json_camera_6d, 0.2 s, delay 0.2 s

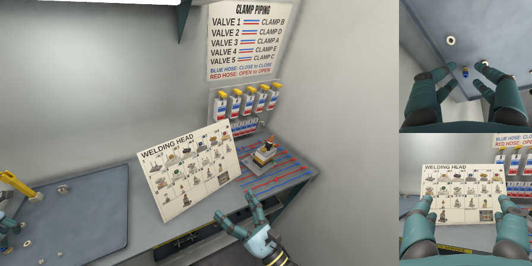R 113 232 447, -51 -59 63, 86 -32 40, 112, tips 19 -66 131, 19 66 131, -19 66 131, -19 -66 131. L -647 343 460, -2 86 51, 100 3 -1, 30, tips 19 23 131, 19 -23 131, -19 -23 131, -19 22 131. Base. Camera 1470, 0 -78 -62
{"right": {"position": [0.113, 0.232, 0.447], "rotation": [0.036, -0.745, -0.666, 0.859, -0.318, 0.402], "gripper": 0.112, "thumb": [0.019, -0.066, 0.131], "index": [0.019, 0.066, 0.131], "middle": [-0.019, 0.066, 0.131], "ring": [-0.019, -0.066, 0.131]}, "left": {"position": [-0.647, 0.343, 0.460], "rotation": [0.019, -0.514, 0.857, 1.000, 0.027, -0.006], "gripper": 0.030, "thumb": [0.019, 0.023, 0.131], "index": [0.019, -0.023, 0.131], "middle": [-0.019, -0.023, 0.131], "ring": [-0.019, 0.022, 0.131]}, "base": [0.000, 0.000, 0.000]}

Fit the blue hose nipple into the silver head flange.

{"right": {"position": [0.113, 0.231, 0.447], "rotation": [0.036, -0.745, -0.666, 0.859, -0.317, 0.402], "gripper": 0.112, "thumb": [0.019, -0.066, 0.131], "index": [0.019, 0.066, 0.131], "middle": [-0.019, 0.066, 0.131], "ring": [-0.019, -0.066, 0.131]}, "left": {"position": [-0.647, 0.356, 0.465], "rotation": [0.019, -0.515, 0.857, 1.000, 0.027, -0.006], "gripper": 0.028, "thumb": [0.019, 0.022, 0.131], "index": [0.019, -0.022, 0.131], "middle": [-0.019, -0.022, 0.131], "ring": [-0.019, 0.022, 0.131]}, "base": [0.000, 0.000, 0.000]}
